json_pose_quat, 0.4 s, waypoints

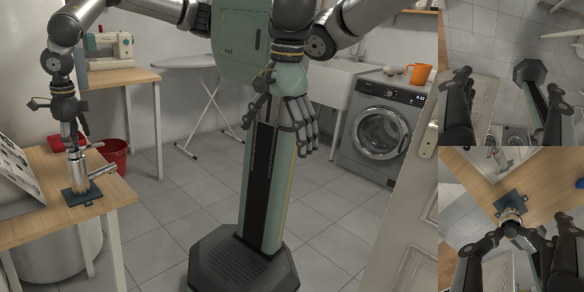R 620 -207 175, 0 0 -100, -60 -80 0, 19, tips 0 -20 144, 23 81 144, 0 17 146, -23 82 143. L 422 332 332, 0 0 -100, 0 -100 0, 126, tips 0 76 145, 23 -74 147, 0 -74 147, -23 -74 147. Base. Camera 913 622 573, -67 -60 -44, -68 73 5
{"right": {"position": [0.620, -0.207, 0.175], "rotation": [0.001, 0.950, -0.314, 0.000], "gripper": 0.019, "thumb": [0.000, -0.020, 0.144], "index": [0.023, 0.081, 0.144], "middle": [0.000, 0.017, 0.146], "ring": [-0.023, 0.082, 0.143]}, "left": {"position": [0.422, 0.332, 0.332], "rotation": [0.000, -1.000, 0.000, 0.001], "gripper": 0.126, "thumb": [0.000, 0.076, 0.145], "index": [0.023, -0.074, 0.147], "middle": [0.000, -0.074, 0.147], "ring": [-0.023, -0.074, 0.147]}, "base": [0.000, 0.000, 0.000]}

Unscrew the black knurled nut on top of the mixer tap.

{"right": {"position": [0.620, -0.206, 0.176], "rotation": [0.002, 0.995, 0.097, -0.001], "gripper": 0.005, "thumb": [0.000, -0.001, 0.136], "index": [0.023, 0.079, 0.144], "middle": [0.000, -0.012, 0.132], "ring": [-0.023, 0.078, 0.145]}}
